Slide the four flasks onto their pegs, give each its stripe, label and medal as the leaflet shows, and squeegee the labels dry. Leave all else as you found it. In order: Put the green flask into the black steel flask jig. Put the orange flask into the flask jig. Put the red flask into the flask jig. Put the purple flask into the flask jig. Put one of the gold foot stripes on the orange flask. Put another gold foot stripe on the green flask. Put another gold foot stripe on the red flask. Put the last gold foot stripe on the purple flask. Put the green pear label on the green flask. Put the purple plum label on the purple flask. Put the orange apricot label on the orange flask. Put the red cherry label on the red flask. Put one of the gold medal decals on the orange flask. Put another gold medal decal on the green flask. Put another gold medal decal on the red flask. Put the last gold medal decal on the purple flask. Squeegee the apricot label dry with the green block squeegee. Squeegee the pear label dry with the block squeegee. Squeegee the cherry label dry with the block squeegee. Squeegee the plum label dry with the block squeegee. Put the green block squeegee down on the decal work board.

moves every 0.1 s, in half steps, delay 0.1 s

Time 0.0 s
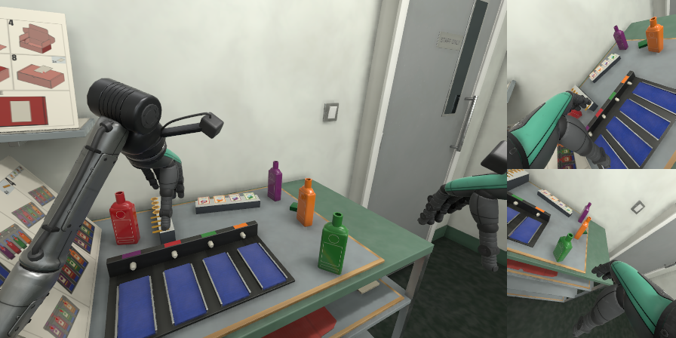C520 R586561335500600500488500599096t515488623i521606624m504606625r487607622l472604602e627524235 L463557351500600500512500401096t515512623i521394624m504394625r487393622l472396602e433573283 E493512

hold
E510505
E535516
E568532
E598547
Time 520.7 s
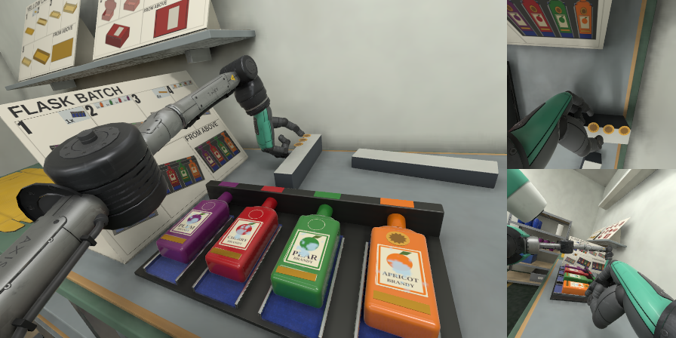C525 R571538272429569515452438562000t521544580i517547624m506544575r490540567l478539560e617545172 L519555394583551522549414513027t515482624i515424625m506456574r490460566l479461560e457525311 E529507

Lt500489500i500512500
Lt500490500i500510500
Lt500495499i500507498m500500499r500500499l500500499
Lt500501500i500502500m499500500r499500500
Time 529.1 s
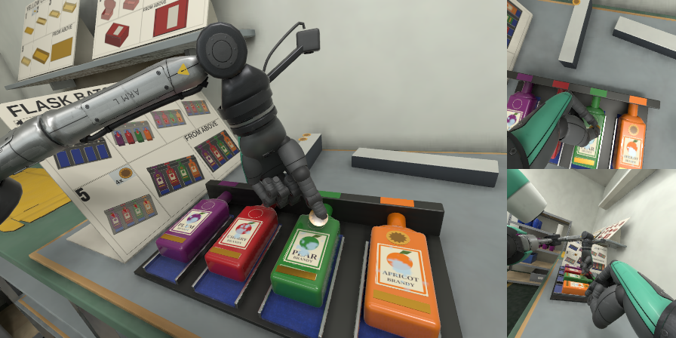C525 R571537272429569515452438562000t521544580i517547624m506544575r490540567l478539560e617545172 L514550317542573447510438422000t515467625i517449625m506456568r490458561l479460555e416520303 E529507

Lt500504499i499488499r500502503
Lt500498500i500496500m500500502r500500502l500500502
Lt500496500i500500501m500500501r500500502
Li500502500m500500501r500500502l501500501
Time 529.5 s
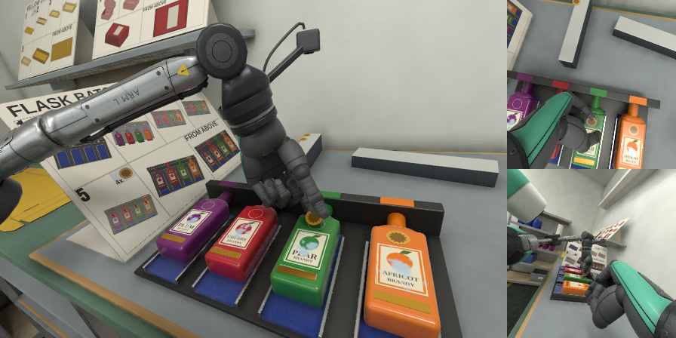C525 R571537272429569515452438562000t521544580i517547624m506544575r490540567l478539560e617545172 L514550317542573447510438422011t515472624i515435626m507456573r490460564l478461558e416520303 E529507

Ll501500501
Lr500500501
hold
L500498500
L500494498502500502500
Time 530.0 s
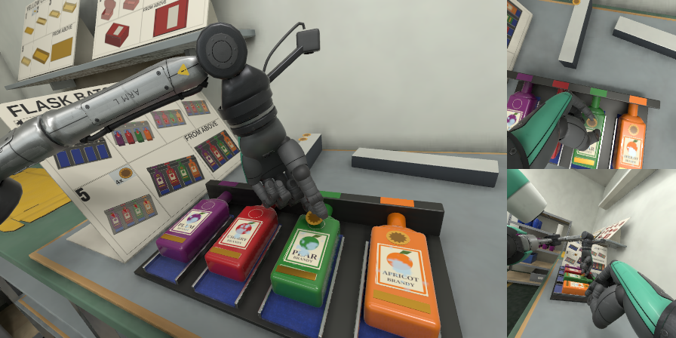C525 R571537272429569515452438562000t521544580i517547624m506544575r490540567l478539560e617545172 L514550317542573447510438422008t515470624i515436625m507456574r490460566l479461559e416520303 E529507

L500490496508500504500
L500486494516502507500
L500486492520504511500
L500490492523504513500
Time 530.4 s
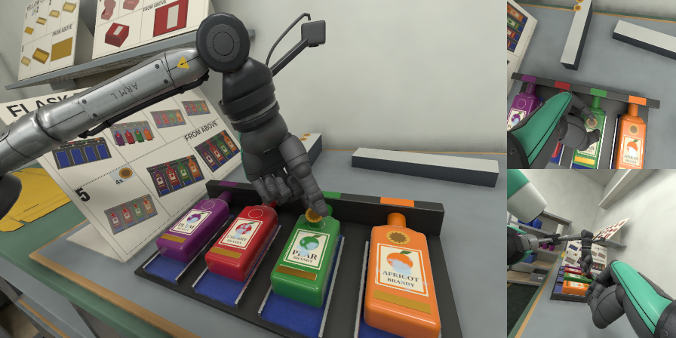C525 R571537272429569515452438562000t521544580i517547624m506544575r490540567l478539560e617545172 L514549316540578451512443419008t515470624i515436625m507456574r490460566l479461559e416519303 E529507

L502492492525504515500
L502492492523504515500
L502494492521504513500
L500498494518504509500
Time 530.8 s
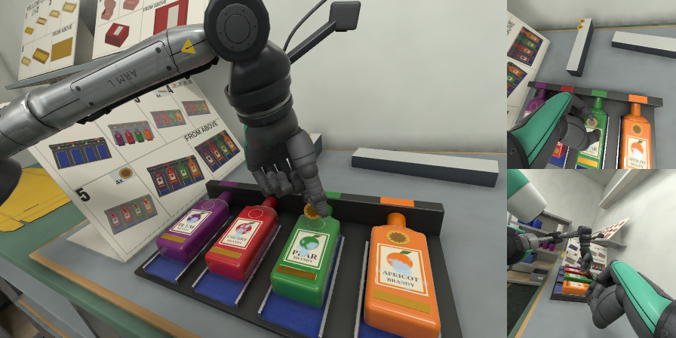C525 R571537272429569515452438562000t521544580i517547624m506544575r490540567l478539560e617545172 L514547315530589465514460410008t515470624i515436625m507456574r490460566l479461559e420514303 E529507

L500500496512502507500
hold
hold
L500496492t500503500i500498500
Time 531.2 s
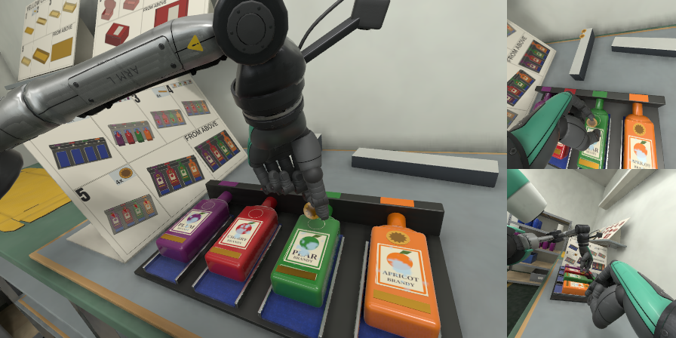C525 R571537272429569515452438562000t521544580i517547624m506544575r490540567l478539560e617545172 L514547315525593473514469406008t515470624i515436625m507456574r490460566l479461559e422512302 E529507

L503494482t500508500i500492500
L505494478t500514500i500487500
L505494480t500517500i499483500
L503494482t500518500i499482500
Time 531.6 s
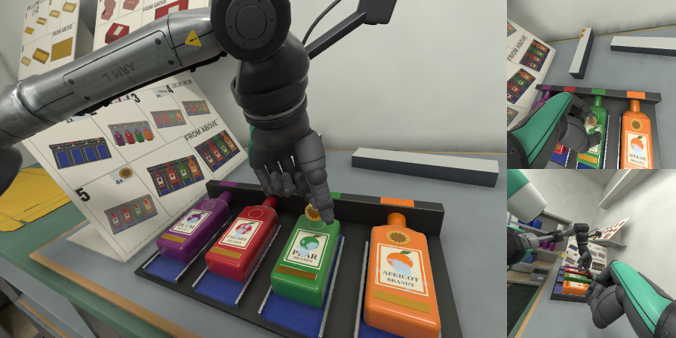C525 R571537272429569515452438562000t521544580i517547624m506544575r490540567l478539560e617545172 L514546312525593473514469406019t515477624i515429625m507456574r490460566l479461559e422512302 E529507

L501494484t500518500i500482500
L501496488t500513500
L500496492
Le500492496
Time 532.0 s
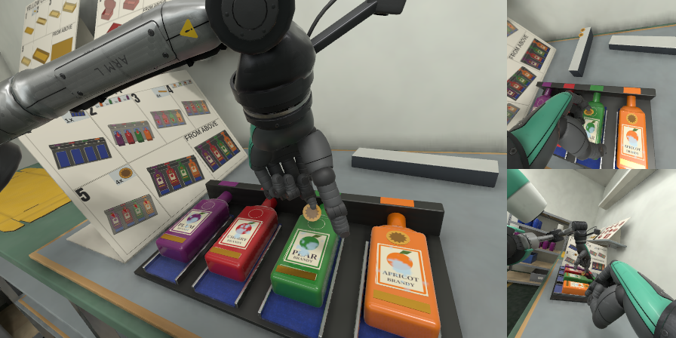C525 R571537272429569515452438562000t521544580i517547624m506544575r490540567l478539560e617545172 L515545308525593473514469406051t515498624i515407626m507456574r490460566l479461559e423511302 E529507

hold
hold
hold
L500500500
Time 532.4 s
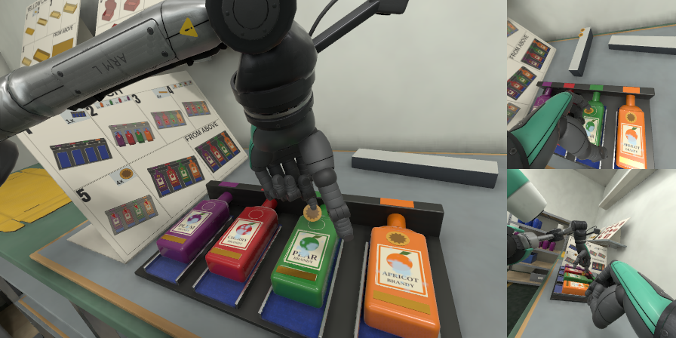C524 R571538272429569515452438562000t521544580i517547624m506544575r490540567l478539560e617545172 L515545308525593473514469406055t515501624i515406625m507456574r490460566l479461559e423510302 E529507

hold
hold
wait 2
L502502498504502500500
L502504496508502500500
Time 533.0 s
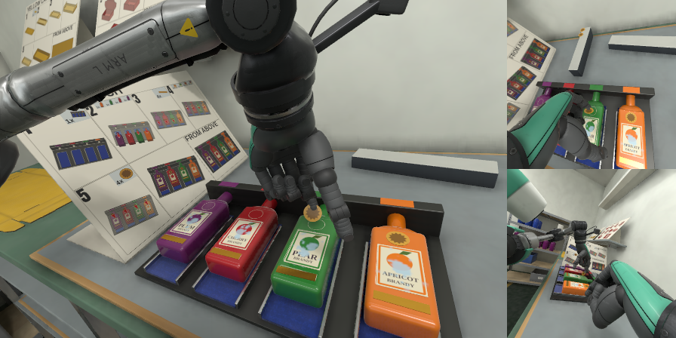C525 R571538272429569515452438562000t521544580i517547624m506544575r490540567l478539560e617545172 L515545308525593473514469406055t515501624i515406625m507456574r490460566l479461559e423510302 E529507

L502506494510500500500
L502508492512500499500
L502508492510500498500
L502508494508500500500
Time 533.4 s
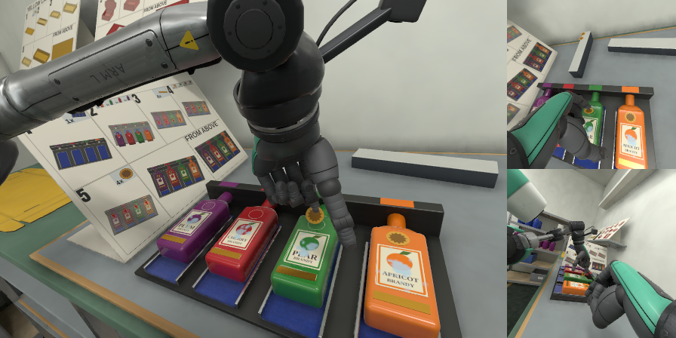C525 R571538272429569515452438562000t521544580i517547624m506544575r490540567l478539560e617545172 L515547307525595480513476404055t515501624i515406625m507456574r490460566l479461559e423510302 E529507

L502506498506500500500
L500506500
hold
L500504500
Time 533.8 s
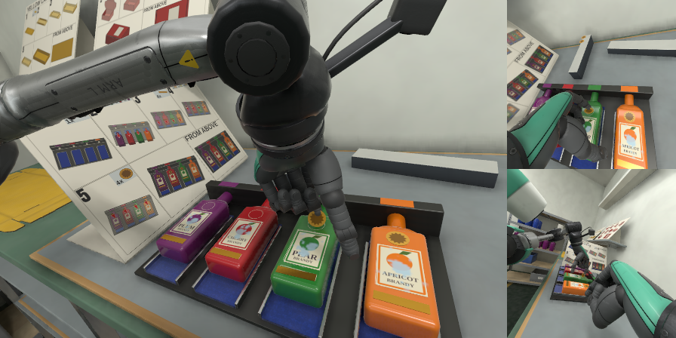C525 R571538272429569515452438562000t521544580i517547624m506544575r490540567l478539560e617545172 L516548307525595484513480403055t515501624i515406625m507456574r490460566l479461559e423510302 E529507

L500504500
hold
L498502500
L498504500
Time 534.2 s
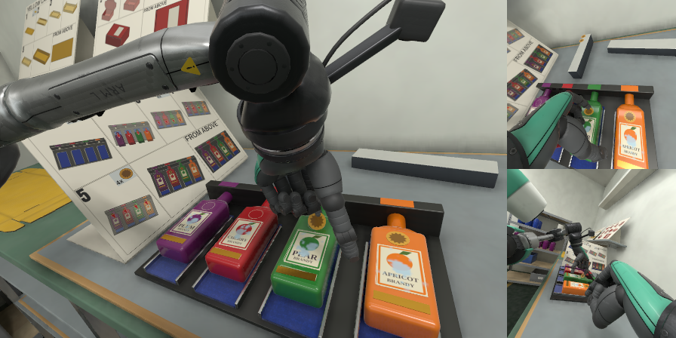C525 R571538272429569515452438562000t521544580i517547624m506544575r490540567l478539560e617545172 L516549307526595483513480403055t515501624i515406625m507456574r490460566l479461559e423510302 E529507

hold
L500504500
hold
hold
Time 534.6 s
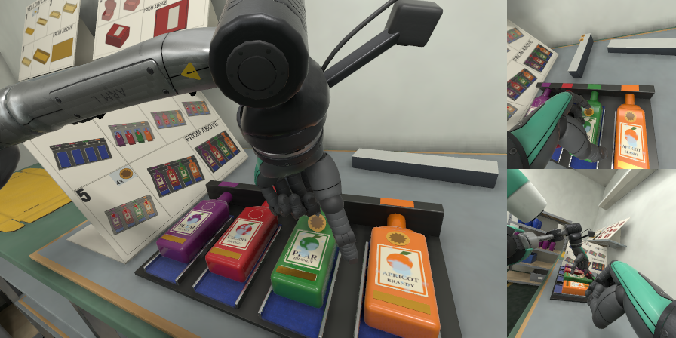C525 R571538272429569515452438562000t521544580i517547624m506544575r490540567l478539560e617545172 L516550307526595483513480403055t515501624i515406625m507456574r490460566l479461559e423510302 E529507

L498498498
hold
hold
hold
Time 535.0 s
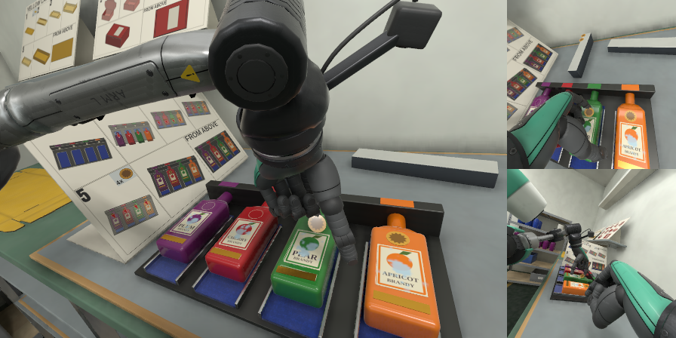C525 R571538272429569515452438562000t521544580i517547624m506544575r490540567l478539560e617545172 L515550307526595483513480403055t515501624i515406625m507456574r490460566l479461559e422510302 E529507

Lt500505500i500494500
Lt500510499i500490499
Lt500510499i500490498
hold
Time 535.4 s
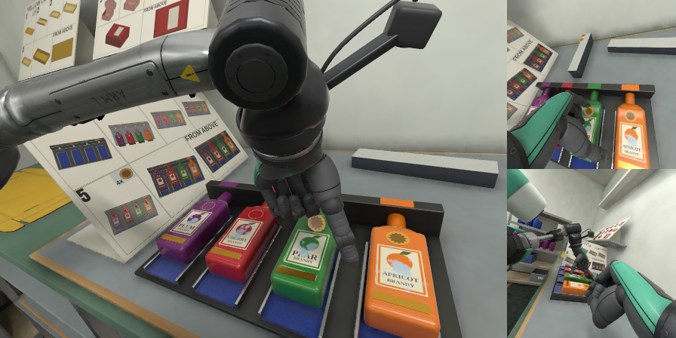C525 R571538272429569515452438562000t521544580i517547624m506544575r490540567l478539560e617545172 L515550307526595483513480403063t515506624i515400625m507456574r490460566l479461559e422510302 E529507

hold
hold
L500500498502500500500
L500500496506500500500
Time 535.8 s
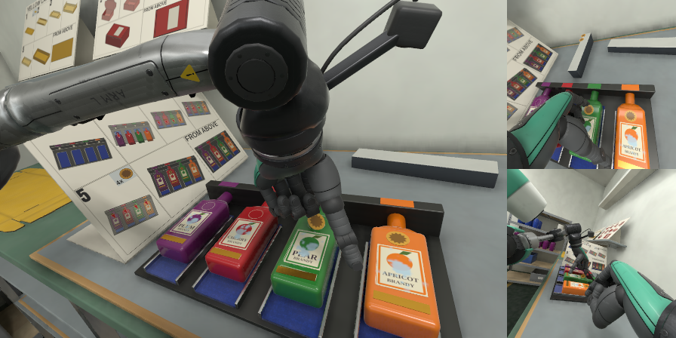C525 R571538272429569515452438562000t521544580i517547624m506544575r490540567l478539560e617545172 L515550307526595483513480403071t515512623i515396624m507456574r490460566l479461559e422510302 E529507

L500502496508500502500
L500504496510500502500
L500504494510500500500
L500504494510500500500
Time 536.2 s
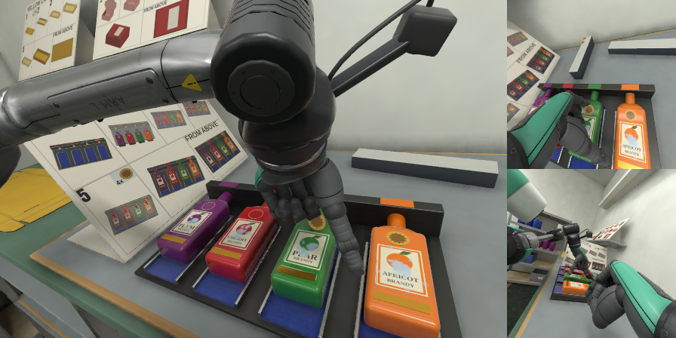C525 R571538272429569515452438562000t521544580i517547624m506544575r490540567l478539560e617545172 L516551306525596489513485402071t515512623i515396624m507456574r490460566l479461559e423510302 E529507

hold
hold
hold
hold
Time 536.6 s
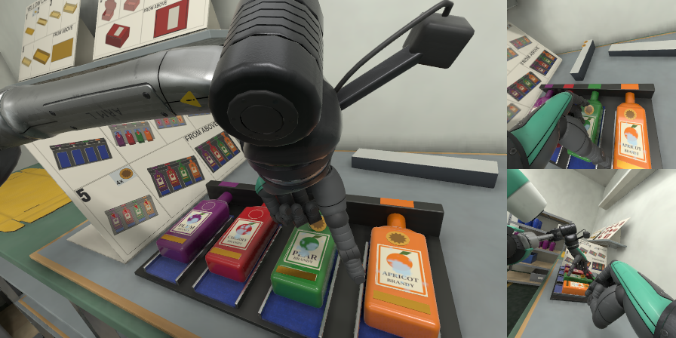C525 R571538272429569515452438562000t521544580i517547624m506544575r490540567l478539560e617545172 L516552306525597493513490401071t515512623i515396624m507456574r490460566l479461559e424509302 E529507

hold
hold
hold
hold
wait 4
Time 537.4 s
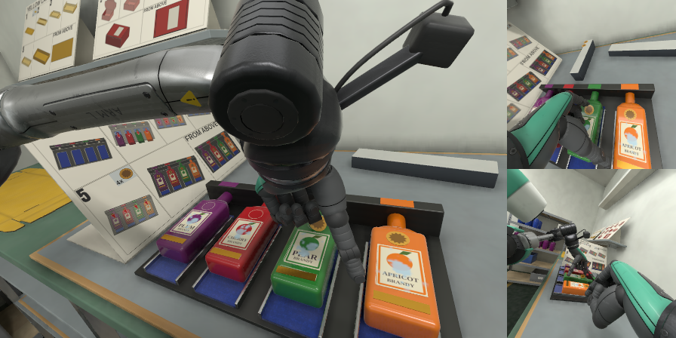C525 R571538272429569515452438562000t521544580i517547624m506544575r490540567l478539560e617545172 L516552306525597493513490401071t515512623i515396624m507456574r490460566l479461559e424509302 E529507

hold
hold
hold
hold
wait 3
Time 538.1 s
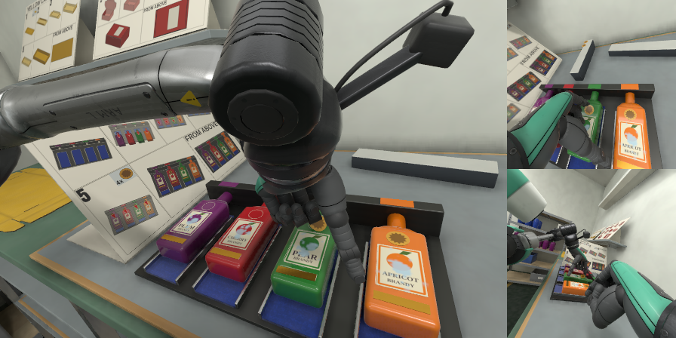C525 R571538272429569515452438562000t521544580i517547624m506544575r490540567l478539560e617545172 L516552306525597493513490401071t515512623i515396624m507456574r490460566l479461559e424509302 E529507

hold
hold
hold
hold
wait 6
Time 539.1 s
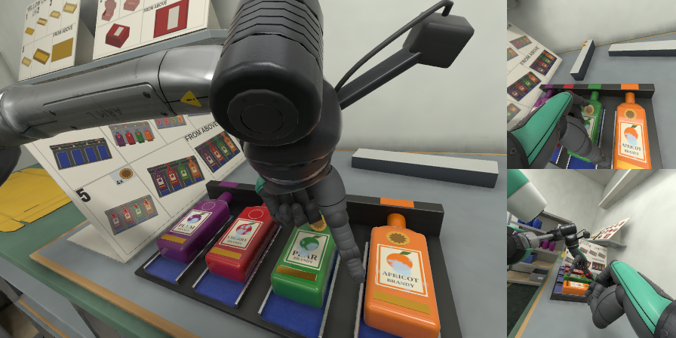C525 R571538272429569515452438562000t521544580i517547624m506544575r490540567l478539560e617545172 L516552306525597493513490401071t515512623i515396624m507456574r490460566l479461559e424509302 E529507

hold
hold
hold
hold
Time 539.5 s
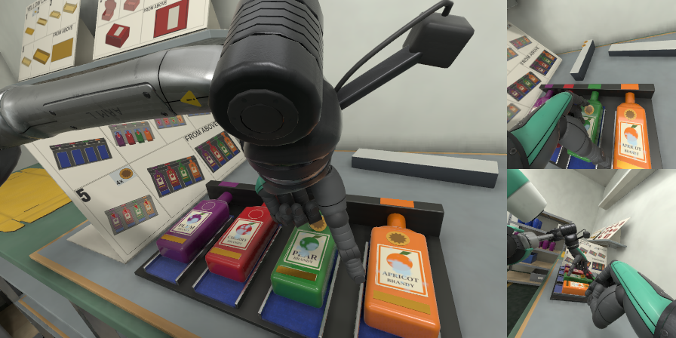C525 R571538272429569515452438562000t521544580i517547624m506544575r490540567l478539560e617545172 L516552306525597493513490401071t515512623i515396624m507456574r490460566l479461559e424509302 E529507

hold
hold
hold
hold
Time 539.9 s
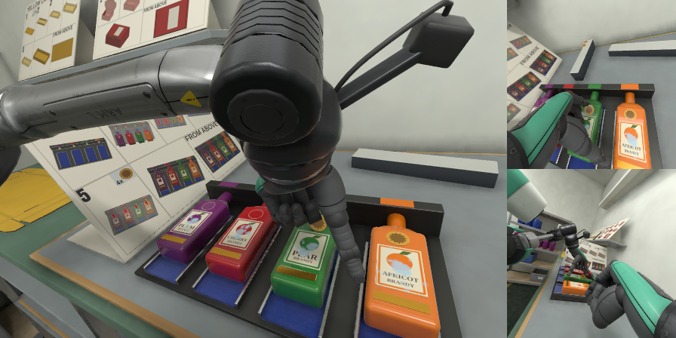C525 R571538272429569515452438562000t521544580i517547624m506544575r490540567l478539560e617545172 L516552306525597493513490401071t515512623i515396624m507456574r490460566l479461559e424509302 E529507

hold
hold
hold
hold
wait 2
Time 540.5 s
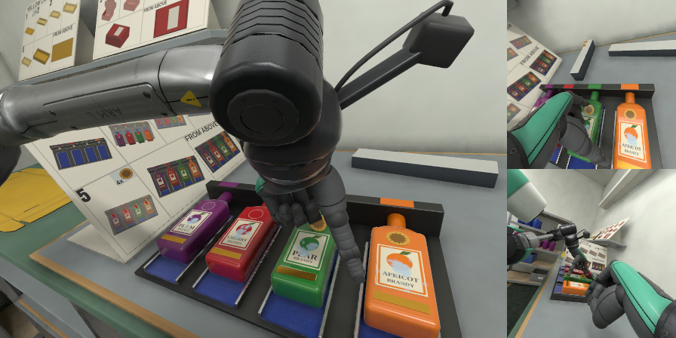C525 R571538272429569515452438562000t521544580i517547624m506544575r490540567l478539560e617545172 L516552306525597493513490401071t515512623i515396624m507456574r490460566l479461559e424509302 E529507

hold
hold
hold
hold
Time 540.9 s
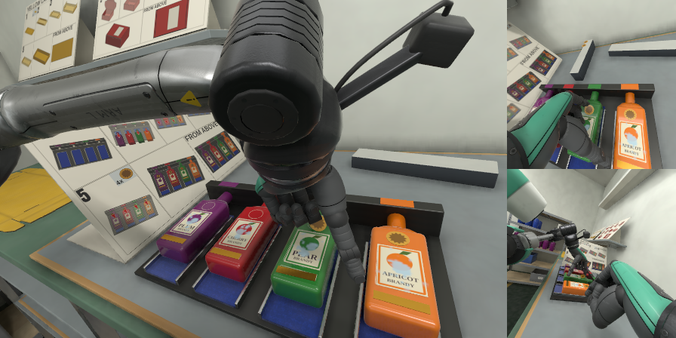C525 R571538272429569515452438562000t521544580i517547624m506544575r490540567l478539560e617545172 L516552306525597493513490401071t515512623i515396624m507456574r490460566l479461559e424509302 E529507

hold
hold
hold
hold
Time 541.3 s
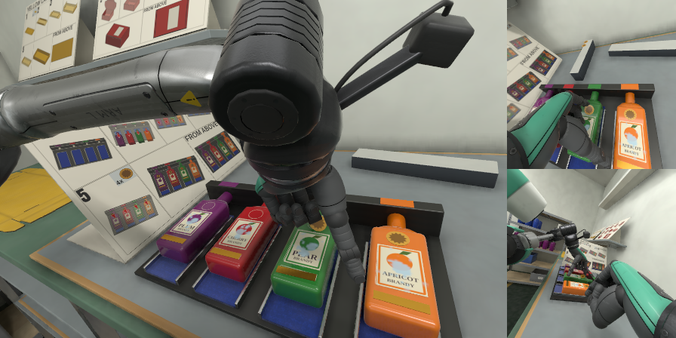C525 R571538272429569515452438562000t521544580i517547624m506544575r490540567l478539560e617545172 L516552306525597493513490401071t515512623i515396624m507456574r490460566l479461559e424509302 E529507

hold
hold
hold
hold
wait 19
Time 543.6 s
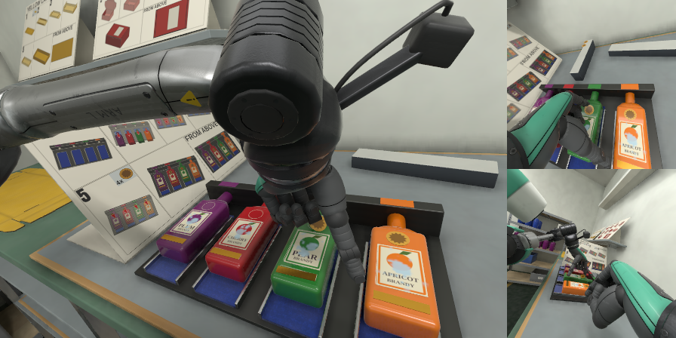C525 R571538272429569515452438562000t521544580i517547624m506544575r490540567l478539560e617545172 L516552306525597493513490401071t515512623i515396624m507456574r490460566l479461559e424509302 E529507

hold
hold
hold
hold
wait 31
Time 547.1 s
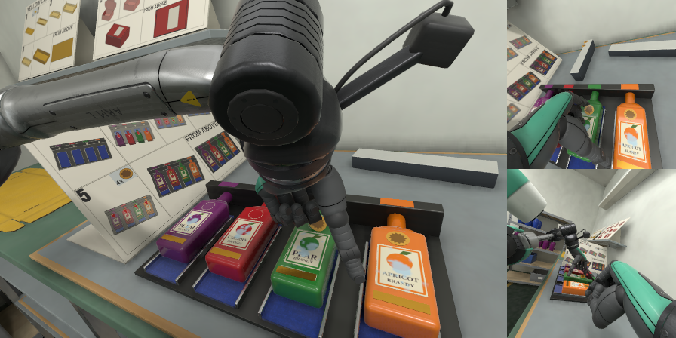C525 R571538272429569515452438562000t521544580i517547624m506544575r490540567l478539560e617545172 L516552306525597493513490401071t515512623i515396624m507456574r490460566l479461559e424509302 E529507

hold
hold
hold
hold
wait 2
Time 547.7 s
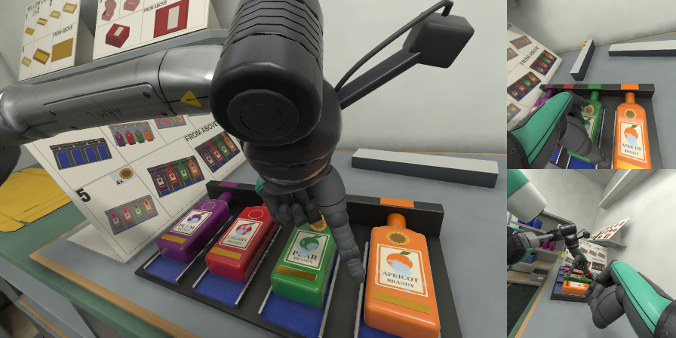C525 R571538272429569515452438562000t521544580i517547624m506544575r490540567l478539560e617545172 L516552306525597493513490401071t515512623i515396624m507456574r490460566l479461559e424509302 E529507

hold
hold
hold
hold
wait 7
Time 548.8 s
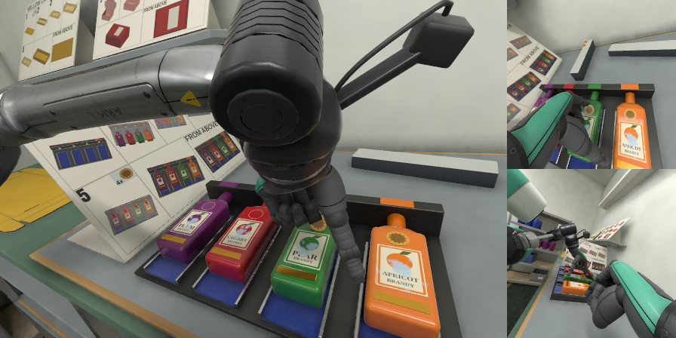C525 R571538272429569515452438562000t521544580i517547624m506544575r490540567l478539560e617545172 L516552306525597493513490401071t515512623i515396624m507456574r490460566l479461559e424509302 E529507

hold
hold
hold
hold
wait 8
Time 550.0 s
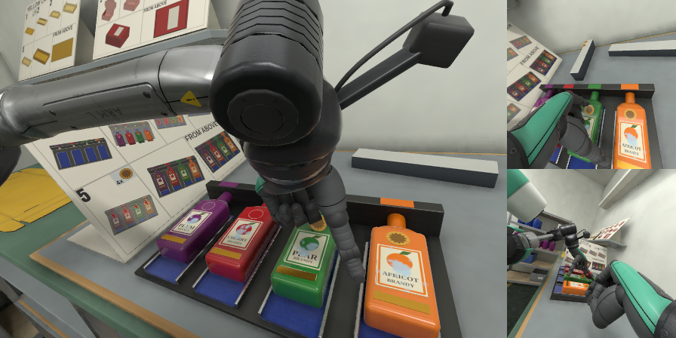C525 R571538272429569515452438562000t521544580i517547624m506544575r490540567l478539560e617545172 L516552306525597493513490401071t515512623i515396624m507456574r490460566l479461559e424509302 E529507

hold
hold
hold
hold
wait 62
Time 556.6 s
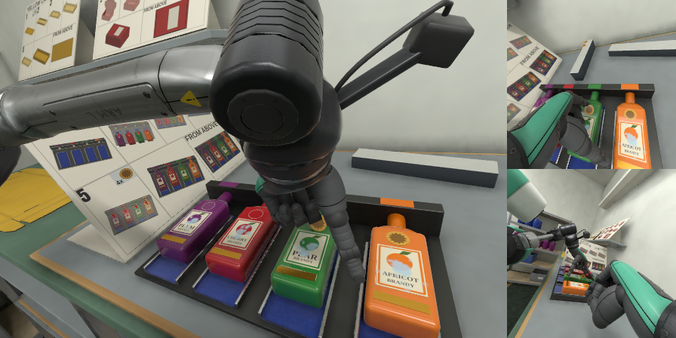C525 R571538272429569515452438562000t521544580i517547624m506544575r490540567l478539560e617545172 L516552306525597493513490401071t515512623i515396624m507456574r490460566l479461559e424509302 E529507

hold
hold
hold
hold
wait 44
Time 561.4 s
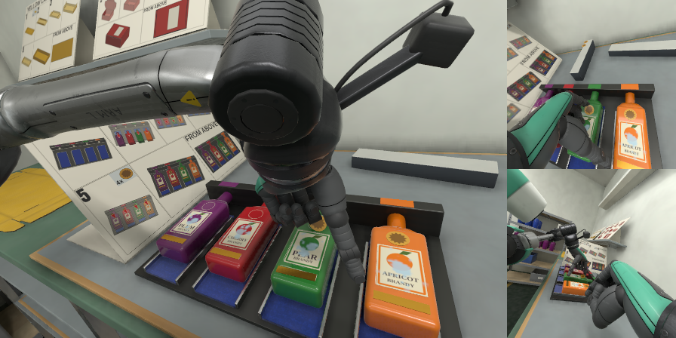C525 R571538272429569515452438562000t521544580i517547624m506544575r490540567l478539560e617545172 L516552306525597493513490401071t515512623i515396624m507456574r490460566l479461559e424509302 E529507

L500500502
L500500504
L500500506
hold
L498500504
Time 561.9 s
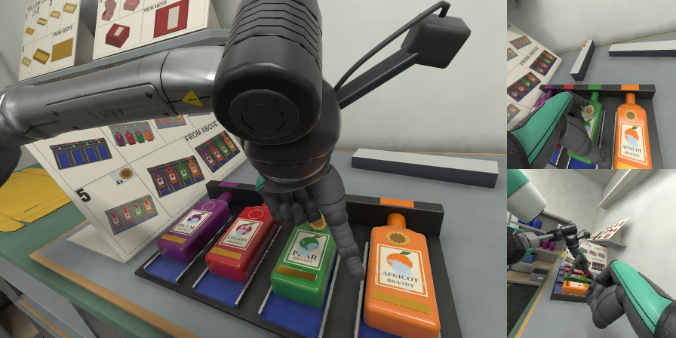C525 R571538272429569515452438562000t521544580i517547624m506544575r490540567l478539560e617545172 L516552307525597493513490401071t515512623i515396624m507456574r490460566l479461559e424509302 E529507

L498498504
hold
hold
L500500500
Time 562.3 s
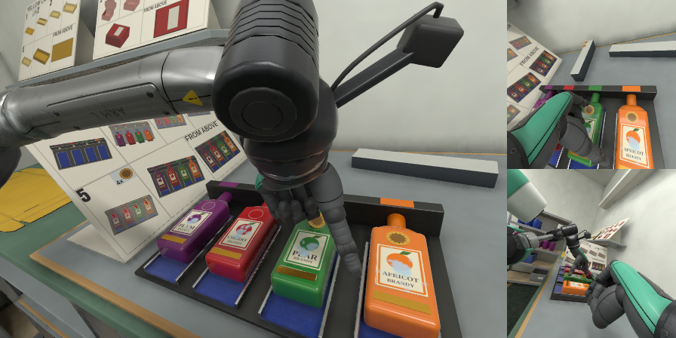C525 R571538272429569515452438562000t521544580i517547624m506544575r490540567l478539560e617545172 L515551307525597493513489401071t515512623i515396624m507456574r490460566l479461559e423510302 E529507

hold
hold
hold
hold
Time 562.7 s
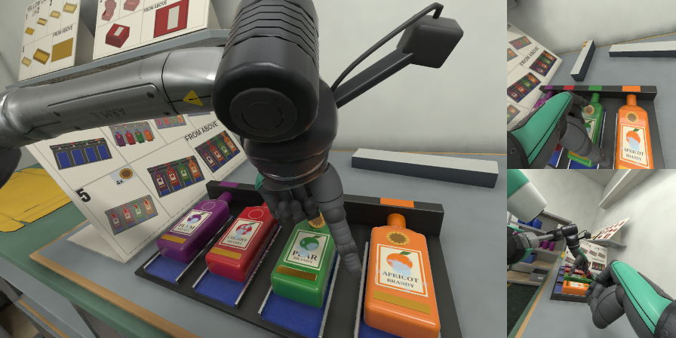C525 R571538272429569515452438562000t521544580i517547624m506544575r490540567l478539560e617545172 L516552308525597493513490401071t515512623i515396624m507456574r490460566l479461559e423510302 E529507

hold
hold
hold
hold
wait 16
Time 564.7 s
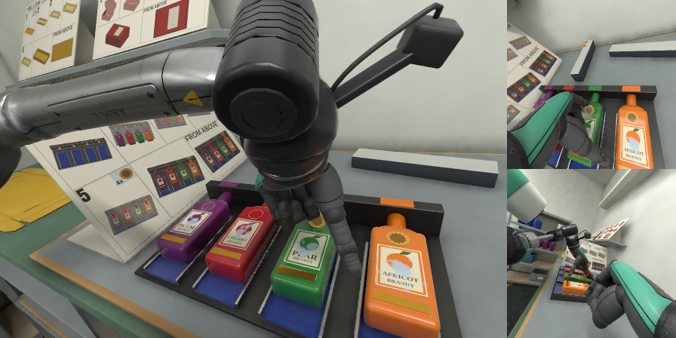C525 R571538272429569515452438562000t521544580i517547624m506544575r490540567l478539560e617545172 L515552308525597493513490401071t515512623i515396624m507456574r490460566l479461559e423510302 E529507

hold
hold
hold
hold
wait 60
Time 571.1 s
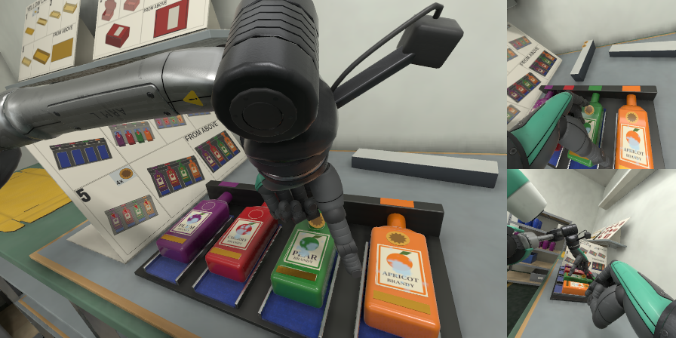C525 R571538272429569515452438562000t521544580i517547624m506544575r490540567l478539560e617545172 L516552307525597493513490401071t515512623i515396624m507456574r490460566l479461559e423510302 E529507

hold
hold
hold
hold
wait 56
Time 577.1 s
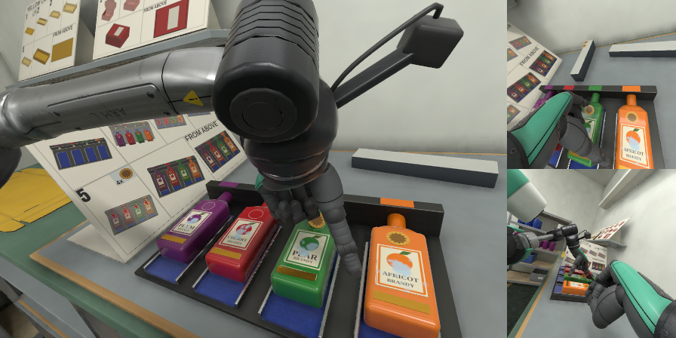C525 R571538272429569515452438562000t521544580i517547624m506544575r490540567l478539560e617545172 L515552308525597493513490401071t515512623i515396624m507456574r490460566l479461559e423510302 E529507

hold
hold
hold
hold
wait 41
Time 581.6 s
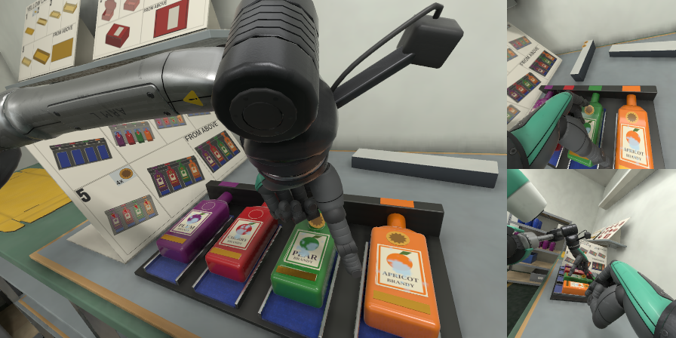C525 R571538272429569515452438562000t521544580i517547624m506544575r490540567l478539560e617545172 L516552308525597493513490401071t515512623i515396624m507456574r490460566l479461559e423510302 E529507

hold
hold
hold
hold
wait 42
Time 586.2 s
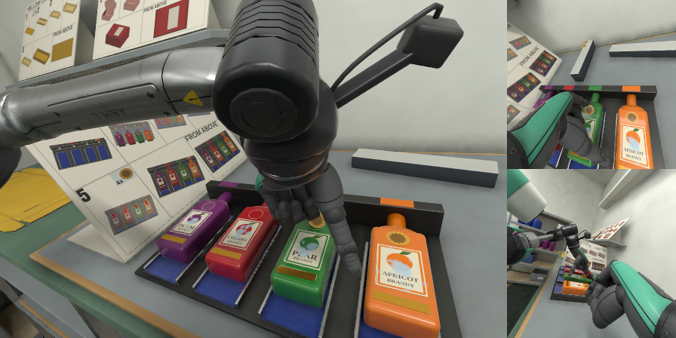C525 R571538272429569515452438562000t521544580i517547624m506544575r490540567l478539560e617545172 L516552307525597493513490401071t515512623i515396624m507456574r490460566l479461559e423510302 E529507

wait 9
Re502488498
Le500494496
hold
Re500488498 L500496500502500500500
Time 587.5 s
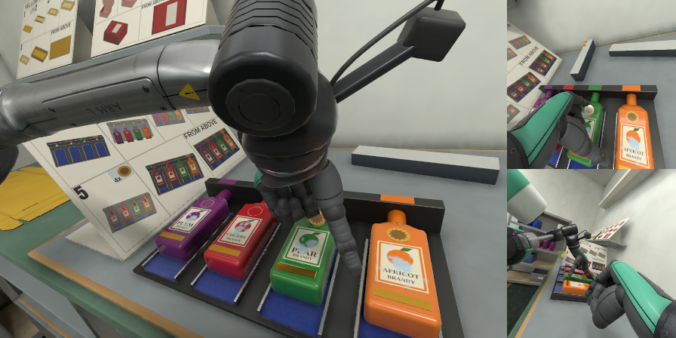C525 R570537271429569515452438562000t521544580i517547624m506544575r490540567l478539560e616543171 L515551307524597493513489401071t515512623i515396624m507456574r490460566l479461559e423509301 E529507

L498502498
Re500488498 Le500500498
hold
hold
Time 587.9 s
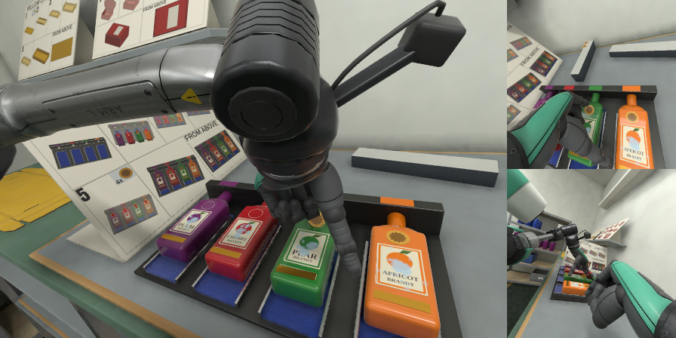C525 R570537271429569515452438562000t521544580i517547624m506544575r490540567l478539560e616541171 L515551307524597494513490401071t515512623i515396624m507456574r490460566l479461559e423508301 E529507

Re500488498 Le500502500
hold
hold
hold
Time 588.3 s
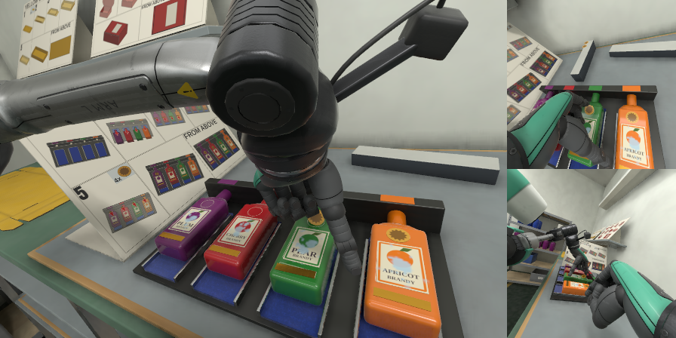C525 R570536271429569515452437562000t521544580i517547624m506544575r490540567l478539560e616538170 L515550307524597494513490401071t515512623i515396624m507456574r490460566l479461559e423508301 E529507

hold
hold
hold
R488502509500500498500 L498498500496502498500
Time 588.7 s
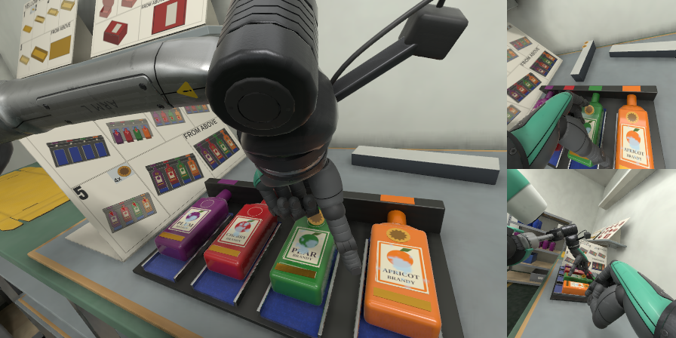C525 R570537271429569515452438562000t521544580i517547624m506544575r490540567l478539560e616538170 L515550307524597494513490401071t515512623i515396624m507456574r490460566l479461559e423508301 E529507

R475504523500500496500 L498496500492504496500
R464506532502500494500 L496496502490506494500
R460508536502502494500 L494494504488510491500
R460508538502502494500 L490492504486512491500
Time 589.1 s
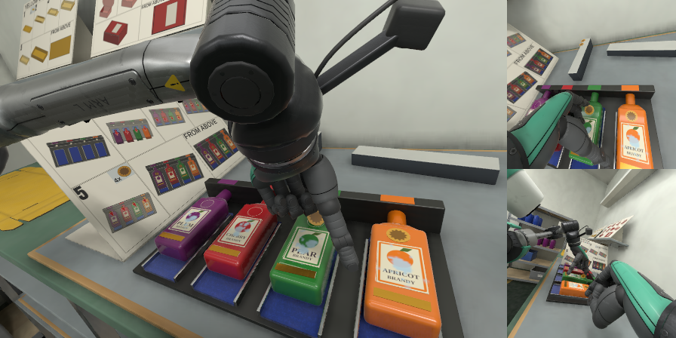C525 R565538277432571515450439561000t521544580i517547624m506544575r490540567l478539560e617538175 L515550307527595487509484402071t515512623i515396624m507456574r490460566l479461559e420510301 E529507

R458508540502502492500 L490492502486512489500
R456510542502502492500 L490492502484512489500
R454510542502502494500 L492494504484512489500
R456510544502502494500 L494494504488510491500
